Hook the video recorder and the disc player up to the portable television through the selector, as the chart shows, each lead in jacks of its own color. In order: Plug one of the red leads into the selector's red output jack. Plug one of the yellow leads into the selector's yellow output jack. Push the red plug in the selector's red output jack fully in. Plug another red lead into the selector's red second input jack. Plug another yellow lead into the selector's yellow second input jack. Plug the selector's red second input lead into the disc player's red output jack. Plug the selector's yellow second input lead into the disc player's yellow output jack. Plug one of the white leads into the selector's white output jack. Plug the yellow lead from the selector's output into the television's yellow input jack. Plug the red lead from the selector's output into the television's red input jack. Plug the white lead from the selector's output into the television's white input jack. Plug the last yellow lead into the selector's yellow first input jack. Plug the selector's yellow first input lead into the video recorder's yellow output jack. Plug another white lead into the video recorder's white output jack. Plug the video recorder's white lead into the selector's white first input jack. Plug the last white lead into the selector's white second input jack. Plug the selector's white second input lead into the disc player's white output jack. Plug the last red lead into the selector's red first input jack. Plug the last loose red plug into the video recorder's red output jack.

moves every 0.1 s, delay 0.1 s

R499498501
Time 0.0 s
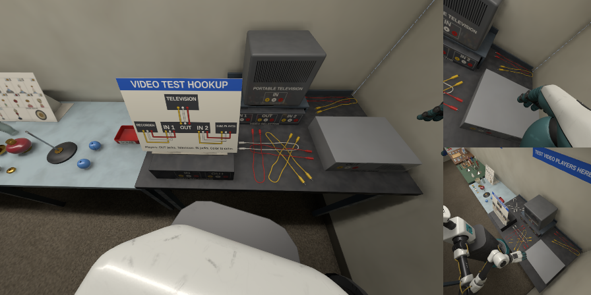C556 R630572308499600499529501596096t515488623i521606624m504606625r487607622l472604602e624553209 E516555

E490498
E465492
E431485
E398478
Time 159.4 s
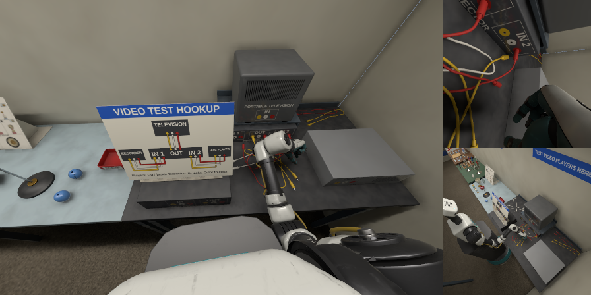C553 R586646343552579467551502586012t515528625i515565625m507544575r490540566l479539559e551631262 E491552

R500507488499521497500
R501510488499521497500
R502512490499519498500
R502512491498517498500
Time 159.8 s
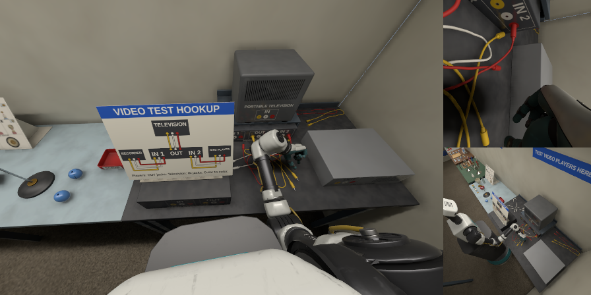C553 R586649337543577453573501568012t515528625i515565625m507544575r490540566l479539559e548630266 E491552

R502510494498514499500
R502508496499510499500
R502505497499506499500
hold
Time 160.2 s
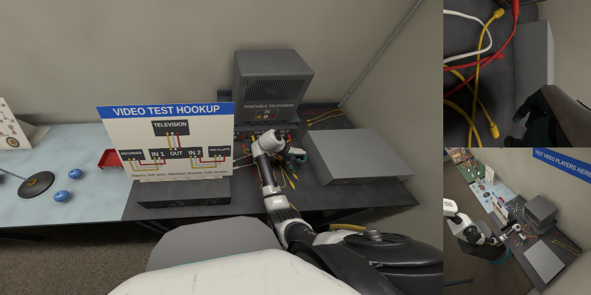C553 R587654334534575443585501552012t515528625i515565625m507544575r490540566l479539559e549629270 E491552

R499499499500501500500
hold
hold
R499501498t500501500i500501501
R500504496500501500500t500506499i500497500m500500499r500500499
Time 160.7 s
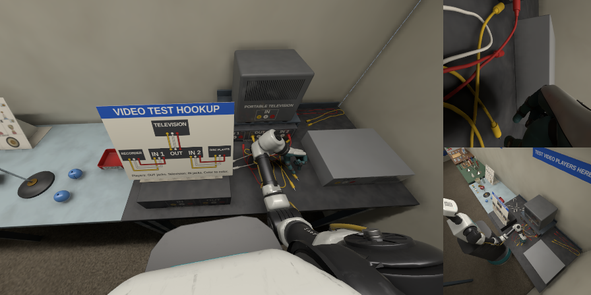C553 R587655334533574442587501550012t515528625i515566625m507544575r490540566l479539559e549629271 E491552

R501508495501503500500t500501500i500499500r500501500
R501511495501504500500
R500512496r500500501
R499512496m500500501
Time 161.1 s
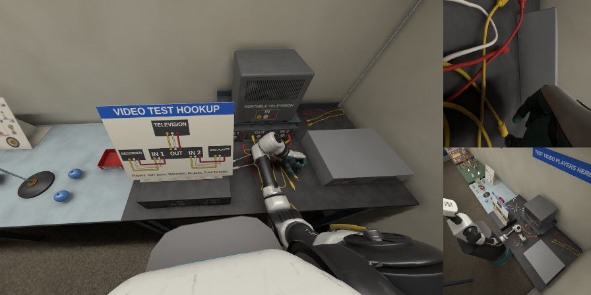C553 R588659332531575441588500547010t515530624i516565625m507544574r490541566l479539559e549629270 E491552

R499509498500501500500t500499500
R499506498
R499502499
R499500499
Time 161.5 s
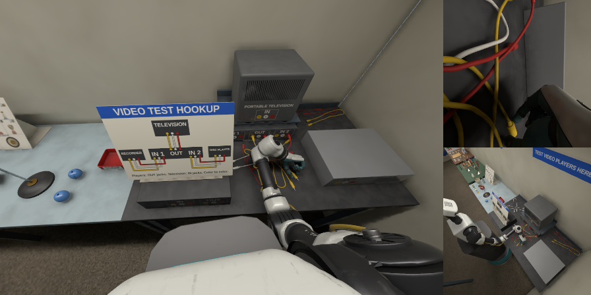C553 R588663332530575441589500546011t515529625i516565625m507544575r490540566l479539559e549629269 E491552

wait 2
Rt500505500i500496500
R500500500
Rt500505500i500495500
Rt501505500i501494500
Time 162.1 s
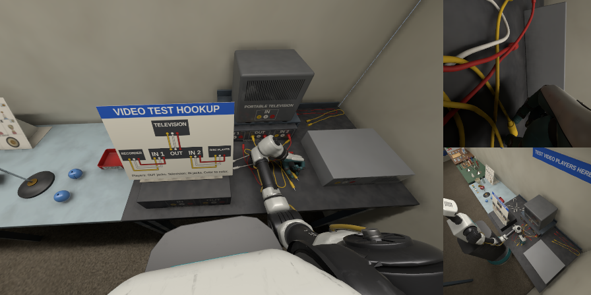C553 R588663332530575441589500546007t514532625i515563626m507544575r490540566l479539559e549629269 E491552

Rt501505500i501494500
Rt500505500i501492500
Rt500501500i501494499
Rt501505498i502491497m500500499r500500499
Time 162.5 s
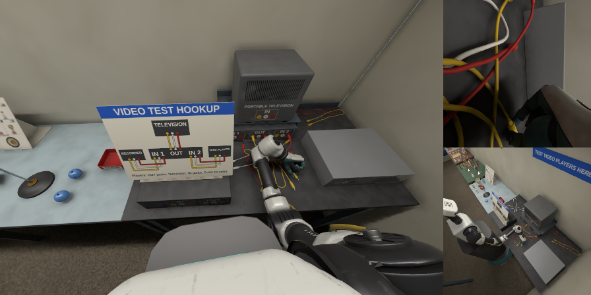C553 R588663332530575441589500546001t515536625i515561627m507544575r490540566l479539559e549629269 E491552

Rt501511496i502487495m500500497r500500497l500500498
Rt502514495i503485494
Rm500500497r500500497l501500497
R498499498500499501500i503485495m500500497r500500497
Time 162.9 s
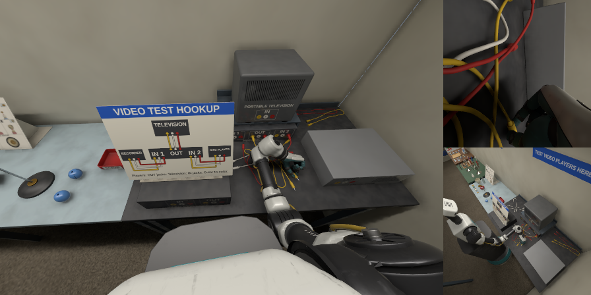C553 R588663332530575441589500546000t515537624i516559626m507544572r490540564l479539558e549629269 E491552

R498491498501496501500m500500497r500500497l501501497
R498482499501492501500m500500497r500500497
R498477502501487500500t501511496i501487495m500500497r500500497l500500498
R498480505501484500500t500507498i500491497m500500497r500501497l500500498
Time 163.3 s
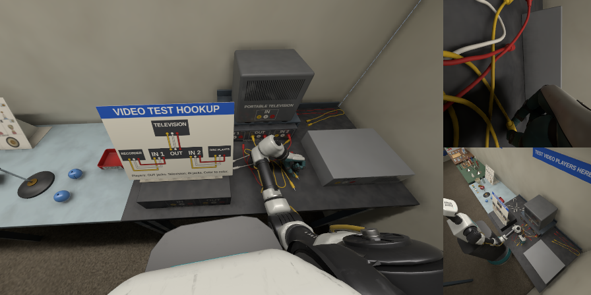C553 R588660332533576443586501550000t515538624i517559626m507544569r490540560l480540555e549630267 E491552

R499486507501481501500t501506498i501492498m500500497l500501499
R499490509501480501500t501507498i501493498
R499493509500479501500r499501500l500501500
R499494510500478500500m500500501
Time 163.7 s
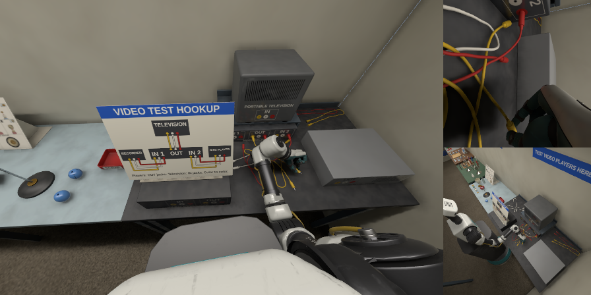C553 R588654335545577454572501570000t515537624i516559626m507544565r490541558l479540553e550631262 E491552

R499494510501478500500
R499494510501479500500t501509497i501491497
R499494509500479501500t501508498i501492498
R500495509500479501500t501509497i501491497m500500499
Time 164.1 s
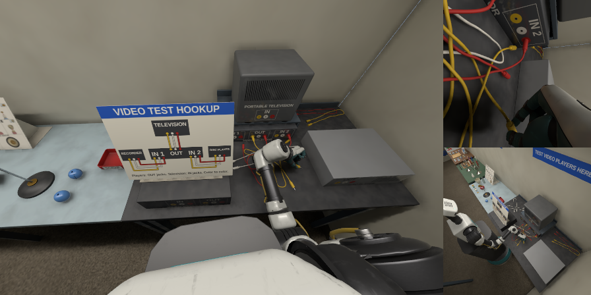C553 R588652340556577469548501588000t515537624i516559626m507544566r490541558l479541553e552632256 E491552

R500495509501479501500t501508498i501492498
R499495509501479501500t501509497i502491497r500501499
R498494509501478500500t501511497i502489497m500500499l500501499
R498494510501478500500t501512496i502488496m500501498r500501498
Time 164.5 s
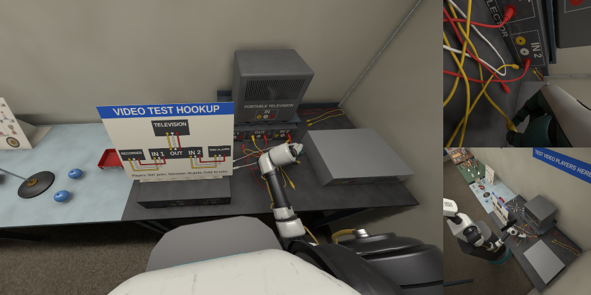C553 R588651345562578486521501598000t515537624i516559626m507544565r490542558l479541553e558632251 E491552

R498496509500479500500t502513496i502487496
R498496510500479501500t502514495i502486495l500500499
R497497510500479501500
R497497510501479501500
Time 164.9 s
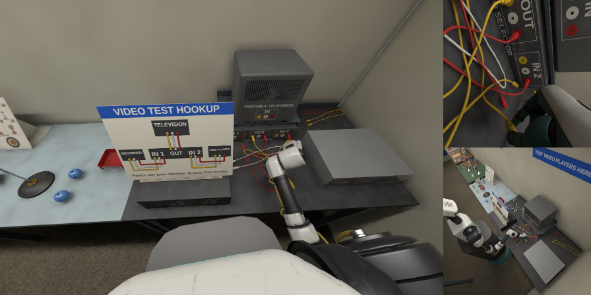C553 R588650349563578505491501600000t515537624i516558626m507545563r490543556l478542552e566631247 E491552

R496498510501479500500
R496498510501479500500
R495499510500478500500
R495499509500478500500
